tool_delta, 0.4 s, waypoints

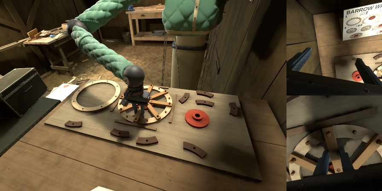R -63 494 463, 0 100 0, -95 0 31, 27. L 272 100 38, -6 98 -19, -79 7 61, 110. Camera 531, -6 64 76, 100 9 0

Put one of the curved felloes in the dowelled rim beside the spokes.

R500500498500499500504 L500500500
